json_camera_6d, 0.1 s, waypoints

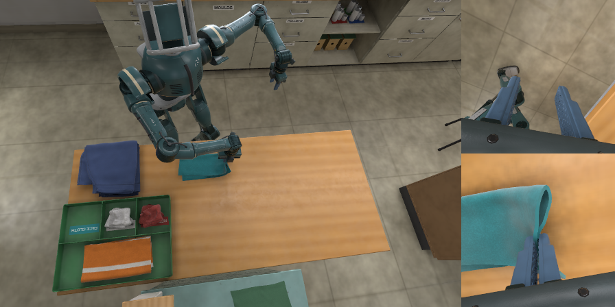R -25 34 1344, -19 39 90, 98 -3 22, 4. L 243 -390 1430, -8 39 92, 35 87 -34, 44. Base. Camera 1323, 8 -38 -92
{"right": {"position": [-0.025, 0.034, 1.344], "rotation": [-0.114, -0.920, 0.375, 0.975, -0.032, 0.219], "gripper": 0.004}, "left": {"position": [0.243, -0.390, 1.430], "rotation": [0.932, -0.298, 0.205, 0.353, 0.873, -0.337], "gripper": 0.044}, "base": [0.000, 0.000, 0.000]}

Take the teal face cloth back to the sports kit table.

{"right": {"position": [-0.013, 0.037, 1.348], "rotation": [-0.119, -0.919, 0.376, 0.976, -0.040, 0.213], "gripper": 0.000}, "left": {"position": [0.243, -0.389, 1.429], "rotation": [0.932, -0.298, 0.205, 0.353, 0.873, -0.337], "gripper": 0.044}, "base": [0.000, 0.000, 0.000]}
